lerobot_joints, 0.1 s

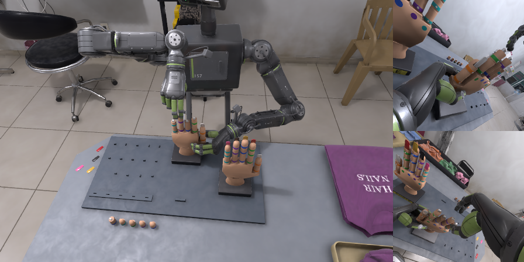R joints 130 37 -92 123 -93 92 -91, 404 -102 269, 8 -3 -100, 99 -8 9, 39, tips 15 20 124, 24 73 125, 6 74 125, -10 40 66, -21 39 60. L joints 28 34 -49 122 37 -26 93, 410 -58 102, -9 -99 -15, -100 9 -1, 22, tips 16 -29 124, 25 -66 125, 6 -66 125, -11 -43 56, -22 -41 51. Torso joints 330. Base. Camera 1028 -11 871, -66 -4 -75, -2 100 -4
{"right_j1.pos": 130.0, "right_j2.pos": 37.0, "right_j3.pos": -92.5, "right_j4.pos": 123.1, "right_j5.pos": -93.4, "right_j6.pos": 91.7, "right_j7.pos": -91.1, "right_grip.pos": 41, "right_thumb_x.pos": 14.7, "right_thumb_y.pos": 19.5, "right_thumb_z.pos": 124.0, "right_index_x.pos": 23.6, "right_index_y.pos": 73.4, "right_index_z.pos": 124.9, "right_middle_x.pos": 6.5, "right_middle_y.pos": 74.2, "right_middle_z.pos": 125.3, "right_ring_x.pos": -10.2, "right_ring_y.pos": 40.0, "right_ring_z.pos": 66.0, "right_little_x.pos": -21.3, "right_little_y.pos": 38.8, "right_little_z.pos": 59.8, "left_j1.pos": 27.5, "left_j2.pos": 34.4, "left_j3.pos": -49.4, "left_j4.pos": 122.5, "left_j5.pos": 36.9, "left_j6.pos": -25.6, "left_j7.pos": 92.6, "left_grip.pos": 23, "left_thumb_x.pos": 15.6, "left_thumb_y.pos": -28.8, "left_thumb_z.pos": 123.9, "left_index_x.pos": 25.2, "left_index_y.pos": -65.8, "left_index_z.pos": 125.4, "left_middle_x.pos": 6.4, "left_middle_y.pos": -65.8, "left_middle_z.pos": 125.5, "left_ring_x.pos": -10.6, "left_ring_y.pos": -43.2, "left_ring_z.pos": 56.0, "left_little_x.pos": -22.3, "left_little_y.pos": -41.4, "left_little_z.pos": 50.7, "t1.pos": 330.2, "forward.pos": 0.0, "left.pos": 0.0, "turn_left.pos": 0.0}

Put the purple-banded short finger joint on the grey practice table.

{"right_j1.pos": 129.4, "right_j2.pos": 37.1, "right_j3.pos": -92.8, "right_j4.pos": 123.8, "right_j5.pos": -94.0, "right_j6.pos": 91.4, "right_j7.pos": -90.5, "right_grip.pos": 38, "right_thumb_x.pos": 14.8, "right_thumb_y.pos": 22.1, "right_thumb_z.pos": 124.0, "right_index_x.pos": 23.6, "right_index_y.pos": 70.9, "right_index_z.pos": 124.9, "right_middle_x.pos": 6.5, "right_middle_y.pos": 71.3, "right_middle_z.pos": 125.3, "right_ring_x.pos": -10.3, "right_ring_y.pos": 40.0, "right_ring_z.pos": 65.9, "right_little_x.pos": -21.0, "right_little_y.pos": 38.8, "right_little_z.pos": 59.9, "left_j1.pos": 27.4, "left_j2.pos": 34.5, "left_j3.pos": -49.6, "left_j4.pos": 122.3, "left_j5.pos": 36.9, "left_j6.pos": -25.5, "left_j7.pos": 92.4, "left_grip.pos": 7, "left_thumb_x.pos": 16.1, "left_thumb_y.pos": -57.2, "left_thumb_z.pos": 112.8, "left_index_x.pos": 21.6, "left_index_y.pos": -49.1, "left_index_z.pos": 120.2, "left_middle_x.pos": 6.0, "left_middle_y.pos": -50.1, "left_middle_z.pos": 118.4, "left_ring_x.pos": -10.8, "left_ring_y.pos": -43.4, "left_ring_z.pos": 55.9, "left_little_x.pos": -22.0, "left_little_y.pos": -41.4, "left_little_z.pos": 50.6, "t1.pos": 330.2, "forward.pos": 0.0, "left.pos": 0.2, "turn_left.pos": 0.0}
